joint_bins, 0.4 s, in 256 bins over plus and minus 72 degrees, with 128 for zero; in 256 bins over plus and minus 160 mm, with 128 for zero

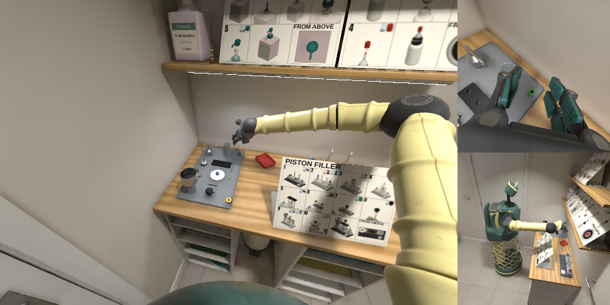R joints 111 30 59 97 63 43 69, 924 -41 139, 66 19 -73, 28 -96 0, 54. Torso joints 630. Base. Camera 137 2 642, 79 2 -61, 3 -100 0

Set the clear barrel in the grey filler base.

124 118 130 120 122 128 135 122 128 128 128 128
